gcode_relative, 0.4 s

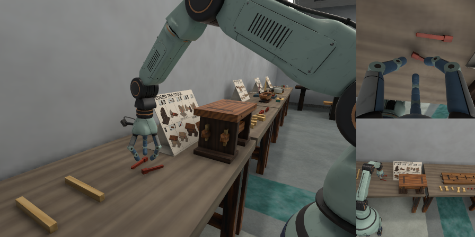R 553 -127 75, 0 -1 -100, -33 -94 1, 43, tips 0 -30 146, 25 15 146, -25 14 146. Base. Camera 90 404 399, 51 -83 -25, -85 -53 4

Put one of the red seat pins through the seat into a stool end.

G91 G1 X1.8 Y4.9 Z-11.1 A0.5 B0.5 C0.0 S43.8
